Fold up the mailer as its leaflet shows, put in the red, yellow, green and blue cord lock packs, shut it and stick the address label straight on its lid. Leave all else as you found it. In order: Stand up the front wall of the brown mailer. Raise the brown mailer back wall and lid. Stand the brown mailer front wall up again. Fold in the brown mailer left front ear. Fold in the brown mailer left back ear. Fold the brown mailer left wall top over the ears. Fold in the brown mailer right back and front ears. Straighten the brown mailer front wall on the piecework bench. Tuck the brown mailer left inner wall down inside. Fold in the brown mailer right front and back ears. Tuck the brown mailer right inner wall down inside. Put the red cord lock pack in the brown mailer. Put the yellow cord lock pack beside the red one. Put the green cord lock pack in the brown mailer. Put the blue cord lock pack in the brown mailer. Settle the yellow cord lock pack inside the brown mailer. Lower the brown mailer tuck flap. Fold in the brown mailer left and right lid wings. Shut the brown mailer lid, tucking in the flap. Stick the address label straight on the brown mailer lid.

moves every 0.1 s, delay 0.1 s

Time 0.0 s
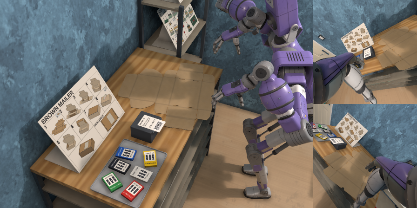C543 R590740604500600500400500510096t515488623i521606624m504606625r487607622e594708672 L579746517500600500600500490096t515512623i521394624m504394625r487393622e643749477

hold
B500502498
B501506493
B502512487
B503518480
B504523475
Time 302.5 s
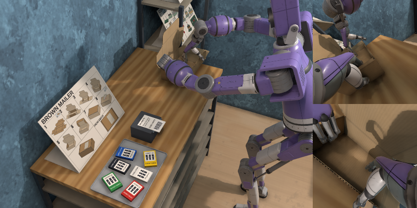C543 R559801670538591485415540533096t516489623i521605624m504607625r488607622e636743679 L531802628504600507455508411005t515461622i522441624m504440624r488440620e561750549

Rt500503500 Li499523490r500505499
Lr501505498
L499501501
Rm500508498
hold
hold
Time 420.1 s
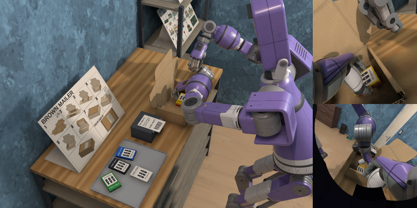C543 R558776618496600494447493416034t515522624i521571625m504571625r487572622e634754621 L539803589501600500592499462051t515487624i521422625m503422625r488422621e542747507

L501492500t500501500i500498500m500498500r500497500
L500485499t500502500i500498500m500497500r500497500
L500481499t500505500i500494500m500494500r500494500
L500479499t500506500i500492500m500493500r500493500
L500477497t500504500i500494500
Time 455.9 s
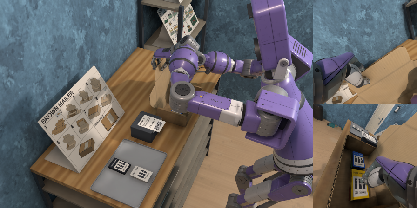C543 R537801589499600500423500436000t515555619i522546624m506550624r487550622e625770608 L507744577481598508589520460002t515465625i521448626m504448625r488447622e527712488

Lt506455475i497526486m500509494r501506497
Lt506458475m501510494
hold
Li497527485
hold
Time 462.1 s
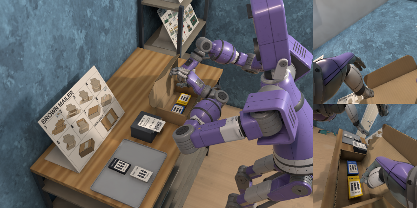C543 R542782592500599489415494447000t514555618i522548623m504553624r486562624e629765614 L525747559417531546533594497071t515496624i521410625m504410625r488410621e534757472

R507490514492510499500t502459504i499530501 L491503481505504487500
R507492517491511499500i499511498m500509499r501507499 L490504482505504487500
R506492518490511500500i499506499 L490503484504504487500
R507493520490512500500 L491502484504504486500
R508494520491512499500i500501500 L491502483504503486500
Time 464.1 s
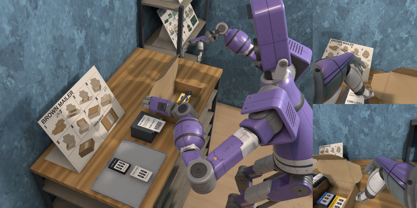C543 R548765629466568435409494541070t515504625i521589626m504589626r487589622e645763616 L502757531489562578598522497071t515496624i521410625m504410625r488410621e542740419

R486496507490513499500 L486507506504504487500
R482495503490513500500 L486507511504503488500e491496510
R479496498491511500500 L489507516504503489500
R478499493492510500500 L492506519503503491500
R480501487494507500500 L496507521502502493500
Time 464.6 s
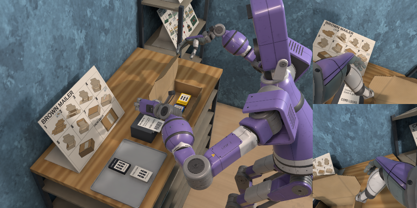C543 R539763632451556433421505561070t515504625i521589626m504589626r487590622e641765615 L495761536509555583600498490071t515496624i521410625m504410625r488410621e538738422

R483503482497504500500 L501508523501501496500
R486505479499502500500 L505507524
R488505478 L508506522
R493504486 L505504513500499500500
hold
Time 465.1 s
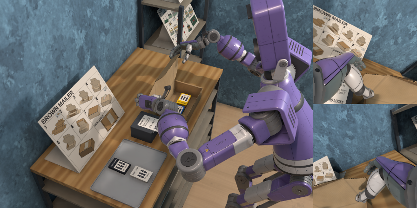C543 R530764623446552434426508567070t515504625i521589626m504589626r487590622e637769612 L496765548515553584599492488071t515496624i521410625m504410625r488410621e534743433

hold
hold
L500500500
hold
R500500501 L501501500
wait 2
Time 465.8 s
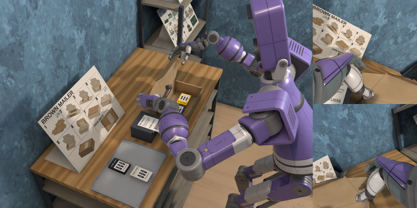C543 R529765622447552434426508566070t515504625i521589626m504589626r487590622e637769612 L496765549514553584599491489071t515496624i521410625m504410625r488410621e534744434

hold
Rt500503500i500496500m500495500r500496500 Lt500495500i500506500m500505500r500505500
hold
Ri500496500m500495500r500496500 Lt500495500i500505500m500505500r500505500
Rt500503500i500496500m500495500r500496500 Lt500496500i500505500m500505500r500505500
Ri500495500m500495500r500495500 Lt500496500i500505500m500505500r500505500
Rt500503500i500495500m500495500r500495500 Lt500496500i500505500m500505500r500505500
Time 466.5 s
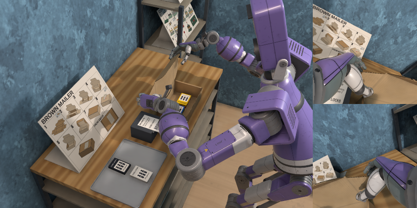C543 R529765622447552434426508566061t515507625i521584626m504583626r487584622e637769612 L496765549514553584599492489058t515490624i521417625m504417626r488417621e534744434

Rt500503500i500495500m500494500r500495500 Lt500496500i500505500m500505500r500505500
Rt500503500i500495500m500494500r500495500 Lt500496500i500505500m500505500r500505500
Rt500503500i500495500m500494500r500495500 Lt500496500i500505500m500506500r500505500
Rt500504500i500495500m500494500r500494500 Lt500496500i500505500m500506500r500505500
Rt500504500i500494500m500494500r500494500 Lt500496500i500505500m500506500r500505500
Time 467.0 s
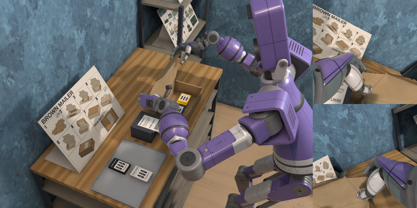C543 R529765622447552434426508566048t515511625i521576626m504573626r488576622e637769612 L496765549514553584599492489044t515484624i521426625m504425626r488425622e534744434

Rt500505500i500494500m500494500r500494500 Lt500496500i500505500m500506500r500505500
Rt500505500i500494500m500494500r500494500 Lt500495500i500505500m500506500r500505500
Rt500506500i500494500m500494500r500494500 Lt500495500i500505500m500506500r500505500
Rt500506500i500494500m500494500r500494500 Lt500495500i500505500m500506500r500505500
Rt500507500i500494500m500494500r500494500 Lt500495500i500505500m500506500r500505500
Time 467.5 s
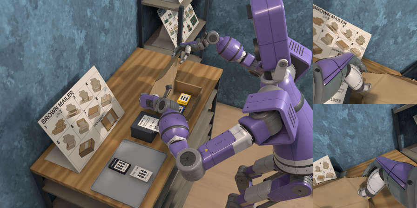C543 R529765622447552434426508566031t515519625i521566626m504564626r488566622e637769612 L496765549514553584599492489028t515477624i521434625m504435626r488433622e534744434

Rt500507500i500494500m500494500r500494499 Lt500495500i500505500m500506500r500505500
Rt500507500i500494500m500494500r500494499 Lt500495500i500505500m500506500r500505500
Rt500507500i500494500m500494500r500494500 Lt500495500i500505500m500506500r500505500
Rt500507499i500494499m500494499r500495500 Lt500495500i500505500m500506500r500505500
Rt500507499i500493499r500495500 Lt500495500i500505500m500505499r500505500
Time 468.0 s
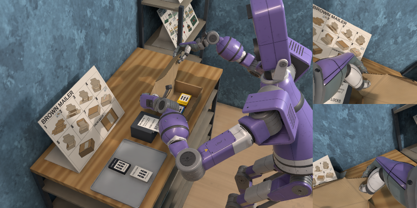C543 R529765622447552434426508566013t515528625i521558626m504555626r487558621e637769612 L496765549514553584599492489013t515471625i521441625m504444626r488440622e534744434

Rt500506500i500495500r500495500 Lt500494500i500506500r500505500
Rt501507498i500497499m500498499r500498499 Lt500494500i500505500r500505500
Rt503523491i499489494m500493496r501495498 Lt501484494i499508496m501506497r500508500
Rt505536481i498482489m501488493r501493497 Lt503470485i498515491m501511494r501505498
Rt505538478i498480488m501486492r501493497 Lt505460476i498520488m501514492r501508496
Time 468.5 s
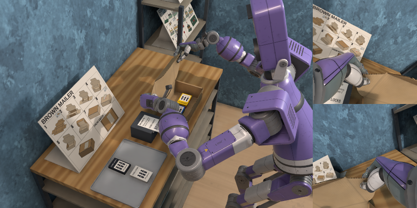C543 R529765622447552434426508566000t515536624i521549624m504551625r487553622e637769612 L496765549514552584599492489000t516464625i521450625m504449626r487448623e534744434

Rt505538478i498479488m500486492 Lr501508496
Li501522489m501514493r501506497
Li499522488m500514492
Ri498478488
R501500501500501500500
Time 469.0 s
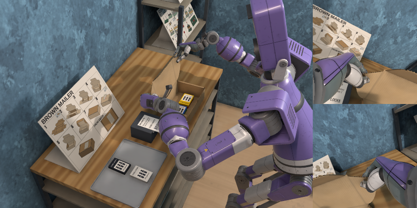C543 R529765621447552434425508566000t516538623i520550624m504550625r488550621e637769612 L497765550514553584599492488000t516461623i520450625m505450625r488451621e534744434

R501500501500502500500 L500499498500499500500
R502499501 L501499498500498500500
R502499501500502500500 L501499498
R502500501500503499500 L501500499499498499500
R502500500 L501500498499497499500
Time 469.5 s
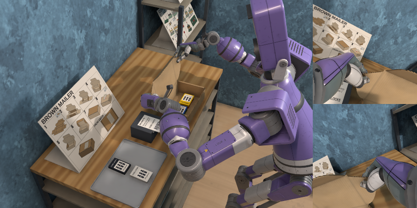C543 R529765621445552435427508568000t516538623i521550624m504550625r488550621e638770611 L497765550513552584599492490000t517461623i521450624m505451625r488451621e534745434

R502499500500502500500 L501499498500497500500
hold
hold
hold
R503499497502506500500 L504501499499494501500
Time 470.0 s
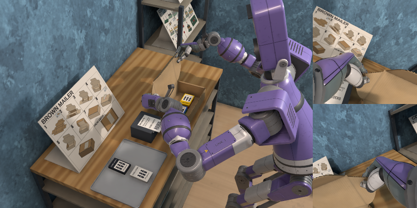C543 R530765621444552436429508570000t516538623i521550624m504550625r488550621e639770611 L497765549510553584599492493000t517461623i521450624m505451625r488451621e534745434

R506498493504513500500t504537479 L508501499498488502500t503462478e502509507
R508497491504515501500 L511500498498485503500
R507498491503514501500 L512500499499485504500
R507500491503514501500 L512500500499486504500
R507500491503515502500 L512500500499486504500
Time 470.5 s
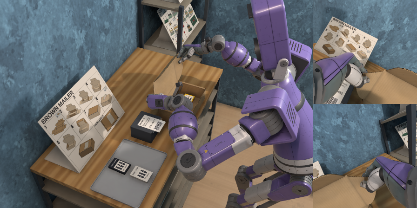C543 R532764619433555450442503581000t516538623i521550624m504550625r487551621e644774607 L500765548493555583599496511000t517461623i521450624m505451625r488451621e535751438

R506500490503515502500 L513500501499485504500e499514524
R505499490503514502500 L513501502499485503500
R506500489503514503500 L513501503500486504500
R506501489503513503500 L514502503501487504500
R505502488503512503500 L514502503501488504500
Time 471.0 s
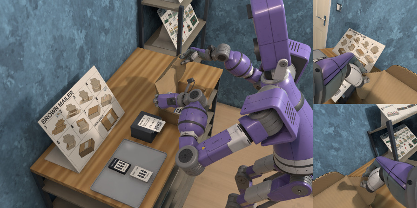C543 R536764615419554476469495595000t516538623i521550625m504550625r488551621e644783595 L506764548464554576592505539000t517461623i521449625m505451625r488451621e536758449

R504502488503511504500 L514502504501489504500e503510527
R504502488502510504500 L513502505501489504500t502463479
R503502489501509503500 L511502506501491504500e509513523
R501501492501505502500t503536479i498477486m501486492 L507502505501495502500
L503501502t502463478m501512493r500502499
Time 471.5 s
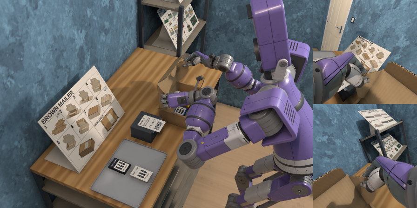C543 R539764611413549497490489599000t516539623i521551625m504550625r488549620e643791581 L512765549445549568581511558000t517461623i521449625m505451624r488453620e539765463

R499501497
L501501502
Lt502463478m503511494
R499501498500500500500t503533482i499479489m501487493r500499500 L502501502t501465481i499519490m503510495
R501502494500502501500t501528486i499483491m501489494 L506503503500499501500t499471485i499516492m503508496r500501500
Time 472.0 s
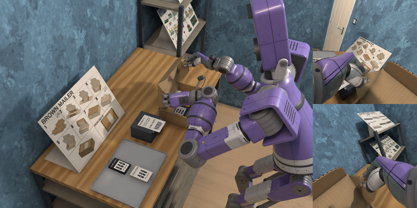C543 R539764610413548498491488599000t516539623i520551624m504549624r488549620e643791580 L512765549443548567580511559000t516461623i521449625m502451624r488453620e539766464

R503503490501503503500t500524489i499485493m501490495 L511504504501497503500t498474488i499514493r500500501e509512510
R503503488501503503500t500521491i499486494m500491495r500499500 L512505505501497503500t498477490i500513494m502508496
R502503488500502502500t499519492i498487494 L512505506501498502500t497480491i501514493m500508496e512513510
R501503489501500502500t498518493m499492496 L510505506501500502500t497481492i502514494m500507497r500502499
R502503490501499502500t499517493m502493497r500499500 L509505505t496482492i500511495m500506497e511511505
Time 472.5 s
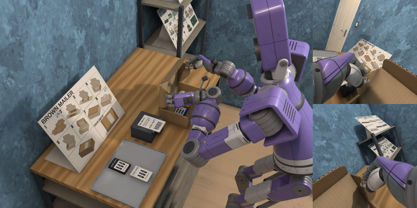C543 R541765607411545504497486599000t516538623i520551625m504549625r488549620e644793572 L516766550438545565576514563000t516461624i520448625m505451625r488453621e543771468

R502505490501499502500i498489495m502495497 L510506506501501501500t495482493i500511496m500505498
R500504490501499502500t497518493m500496498 L509506506501501502500t494483493i498509497e510510504
R499503493t497517493 L506505505i499510496
R498502495
Rt497516494 L502503504t493484493
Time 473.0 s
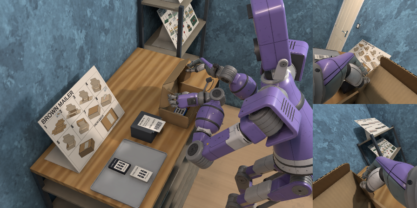C543 R543766603409542505498484599000t516537624i521552625m504548624r488547620e648794568 L520767551436541565575515565000t517462624i521446626m503451625r488454620e548775470

hold
Lt493485494
R497503495 L504503505e505504501
R498504493500499501500 L506504506500502500500
R501506492 L508507505500502501500e510509500
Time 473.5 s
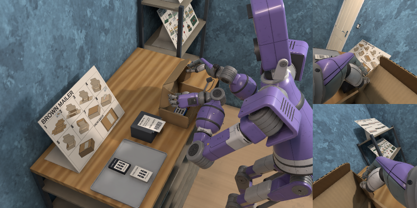C543 R543766603409541506499484599000t516537624i521553625m504548625r488547620e648794567 L521767552435541565574515565000t517462624i521446625m503450626r488454620e549776470

R503508491 L510509503
R505509491 L511510502e512510497
R505510492t496515494 L510512502
R505512493 L509513501e513510494
R504512493 L508513501
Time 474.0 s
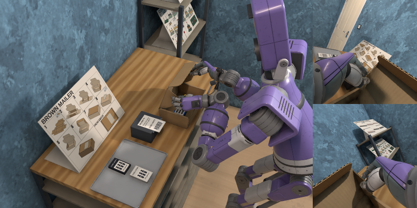C543 R547769600408540507500483599000t515537624i521554625m503549625r488547620e654794563 L525770550434539565574516566000t515462624i521444626m503450626r488454620e554780469

R501509495 L505509502
L502506504
R496505497
hold
hold
R499509495 L503508503e508506497
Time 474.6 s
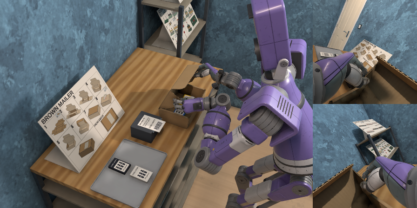C543 R549771600408540507500483599000t515537624i521554625m503549625r488547620e658794560 L527772550434539565574516565000t515462624i521444626m503450626r488454620e557782468

R503514494 L506513502
R503515493499498499500e514497499 L507514502e513508494
R502513494 L506513503
R501513495e511496505 L506513503e513507495
R500514495 L505513502
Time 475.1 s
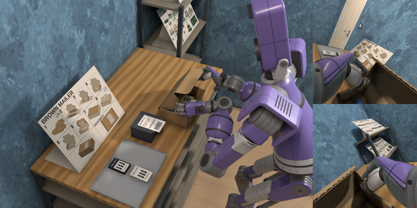C543 R552775598408539506500483599000t514537624i521554626m503550625r488547620e663793559 L529777548434539565574516565001t514462624i521443626m503450626r488454620e562786466

R500513496e508497504 L505512502e512507494
R500512496 L504511502
R499509497 L503507503
L502504504t498485494
hold
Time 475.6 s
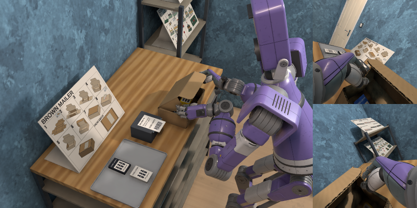C543 R553779597408539506499483599000t514537624i521554625m503549625r488547620e667791559 L531781548435539565574516565001t513462624i521443626m503450626r488454620e567789464

hold
Rt499514495 L500502501t498486495e506503496
R498504499t498512496i499487495 L499502498t498488495i499513495r500500501
Rt498511496i499488495m501495497 L499502497t498489496i499512496m501505497r500499501e507503492
Rt498510497 L499502497t499490496
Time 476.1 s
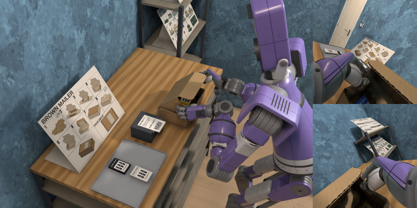C543 R553780598408540506499483599000t514536624i522553625m503549625r488547620e667791559 L530781547435540565575516565001t513463624i521444626m503450626r488454621e569789462

Ri498489496m501496498 L499501498r500501500e504502495
Rm501497498 Li499511496m501504498r500501500
Ri499490496 Lt500490497
Rm500497499
Rt499508497i500493497m500498499 L501501502t501490497
Rt500503499i500497499m500499500
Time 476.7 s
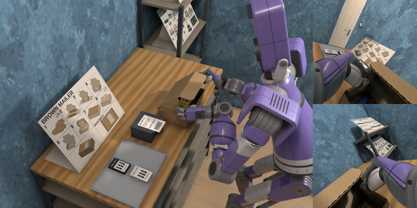C543 R553780598408540506499484599000t514536624i521553625m505549625r488547620e667791560 L530782545436540565575516564001t512464624i521446626m504451625r488455621e571790460

Rt500499500i499500500m500501500r500501500
Rt500499500i499501500m500502500r500502500
Rt499498500i499502500m500502500r500503500
Rt499497500i500502500m500503500r500503500
Rt500494500i500506500m500508500r500507500
Rt501490500i501513499m500519501r500511500 Lt502490497m500503498
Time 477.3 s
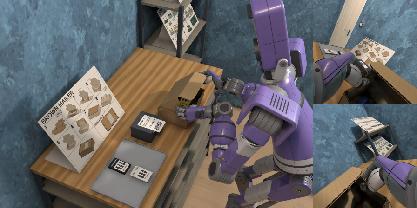C543 R553780597409540505498484599008t514532624i520557626m504553625r488551620e667791560 L530782545436540565575516564001t513464624i521446626m504451625r488455621e571790460

Rt501486500i501519498m500522500r500516501
Rt501484500i501520499m500519500r500517501
Rt500483500i500516500m500515500r500519501
Rt500483500i500513501m500515500r500521501
Rt500483500i500514501m500516500r500519501
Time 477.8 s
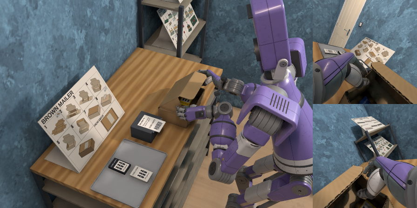C543 R553780597409540505498484599058t515510624i521584625m504582625r488577622e667791560 L530782546436540566575516564000t514464624i521447625m504451625r488455621e571790460

Rt500483499i500515500m500517500r500518499
Ri500511500m500512500r500514499 Lt502489496m500502499
Rt500496500r500509499
hold
hold
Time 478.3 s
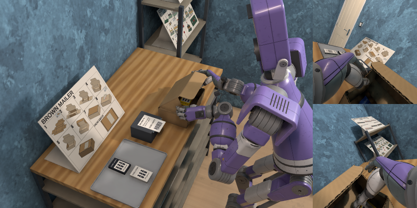C543 R553780597409540505498484599096t514491624i521602626m504601626r487601621e667791560 L530782546436540566575516564000t514464624i521447625m504451625r488455621e571790460

R502500501500499500500
R507499502500496500500
R513498502500493500500
R516497504500491499500
R514496506500490499500
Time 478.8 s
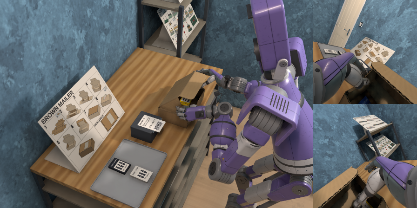C543 R557780597409541498490484598095t515492624i521601626m504602625r487602621e673788564 L530782546436540566575516564000t514464624i521447625m504451625r488455621e571790460

R510493509501488497500 Lt502489497
R507492511501488495500
R505490513501488495500
R503488514501487494500e511452555
R503489515501486493500
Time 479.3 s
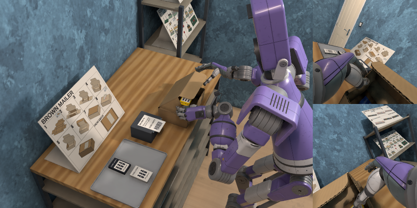C543 R561776602414546480470484594095t515492624i521601626m504602625r487602621e684772588 L530782546436540566575516564000t515464624i521447625m504451625r488455621e571790460

R502490514501487493500
R501488512501488493500
R500486510502488492500
R497485506502490491500
R494483502503491489500
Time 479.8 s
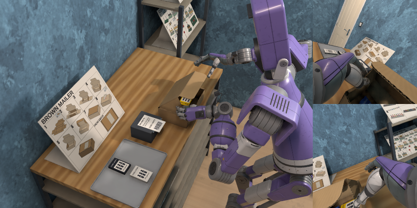C543 R563769608430560460444488582095t515492624i521601626m504602625r487602621e685742612 L530782546436540566575516564000t515464624i521447625m504451625r488455621e571790460

R493482498504492489500
R492481496504492488500
R493482496503493487500
R493482495504492487500
R491483493504492488500
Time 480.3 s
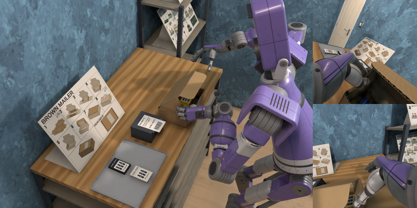C543 R560760607452576456430498572095t515492624i521601626m504602625r488602621e676725622 L530782546436540566575516564000t515464624i521447625m504451625r488455621e571790460

R489485491504492488500
R487490489504492487500 Lt502490497m500501500
R485495486504492487500
R484498483504492487500
R484501483504493487500e458477505
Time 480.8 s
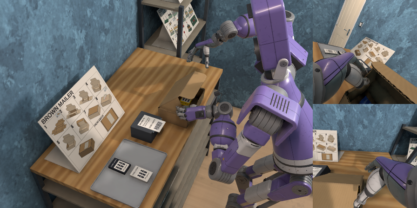C543 R555755601476587456422509561095t515492624i521601626m504602625r488602621e658712628 L530782546436540566575516564000t515464624i521447625m504451625r488455621e571790460

R483502483504493487500
R483502482504492487500
R483501483505492487500
R483502482505492487500
R483503481504492487500
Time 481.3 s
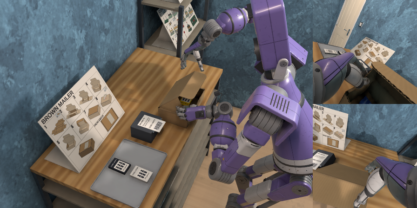C543 R546756591508593464418527550095t515492624i521601626m504602625r488602621e634699628 L530782546436540566575516564000t516464624i521447625m504451625r488455621e571790460

R484503480504492488500
R486505480503494490500
R487508481503495491500e464496485
R488510481503494491500
R489511480503494492500
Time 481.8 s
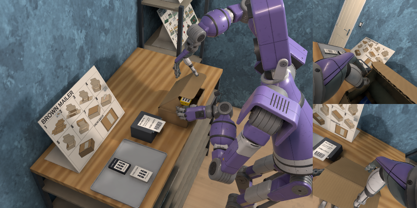C543 R539759580532590472419542541095t515492624i521601626m504602625r488602621e611692620 L530782546436540566575516564000t516464624i521447625m504451625r488455621e571790460

R489511480503495492500e469503483
R490511482502496493500e471514487
R494507489501498496500
R498502497
hold
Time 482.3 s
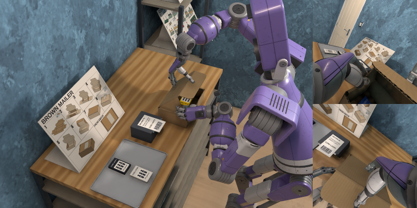C543 R535763572545587478422550537095t515492624i521601626m504602625r488602621e596695613 L530782546436540566575516564000t516464624i521447625m504451625r488455621e571790461

hold
R501503501 Lt500490497
R503506501
R504507501
R503506501
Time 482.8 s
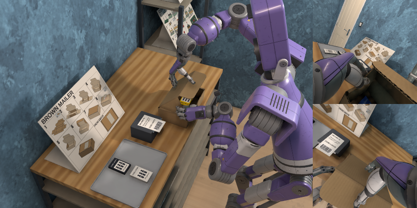C543 R536765572544587478421549537095t515492624i521601626m504602625r488602621e596696613 L530782546436540566575516564000t516464624i521447625m504451625r488455621e571790460

R503506501
R503506501500499499500
hold
R500501500500500500500
R500500500 Lt499490497
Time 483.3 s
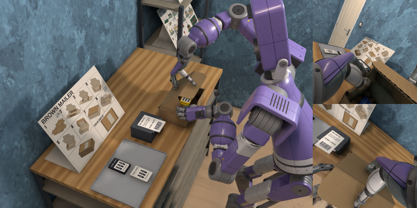C543 R537768572545587479422550537095t515492624i521601626m504602625r488602621e597697614 L530782546436540566575516564000t516464624i521447625m504451625r488455621e571790460

hold
Lt499492498i500507498
Lt500497499i500502499m500501500
Lt500501500i500499500m500499500r500499500
Lt500501500m500498500r500498500
Lt500502500i500498500m500498500r500497500
Lt500502500i500498500m500497500r500497500
Lt500505500i500493500m500493500r500493500
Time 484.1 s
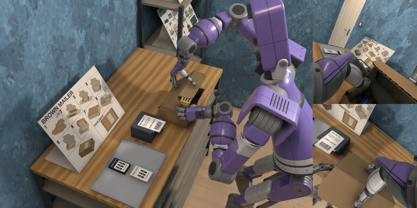C543 R537768572545587479422550537095t515492624i521601626m504602625r488602621e597697614 L530782546436540566576516564003t516465625i521445626m504449625r488453621e571790460

Lt499510500i500489500m500486500r500484501
Lt499515500i500485500m500483500r500480501
Lt499517500i500483500m500481500r500481501
Lt500510500m500487500
Lt500503500r500491500
